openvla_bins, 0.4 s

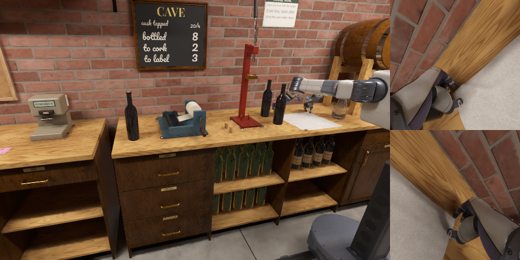R 1001 -168 1866, 22 87 43, -26 -38 89, 18, tips 15 24 124, 15 70 125, 7 44 74, -10 40 66, -22 39 59. L 690 -138 1788, -25 92 32, 26 38 -89, 18, tips 15 -24 124, 15 -70 125, 6 -44 74, -10 -40 66, -21 -39 59. Base. Camera 1480, 1 -92 -39

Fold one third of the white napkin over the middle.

128 128 128 128 128 128 4 128 137 126 129 119 126 128 128 126 128 128 125 129 128 126 128 128 128 128 128 128 9 129 124 128 129 132 127 128 128 124 128 128 124 129 127 125 128 128 128
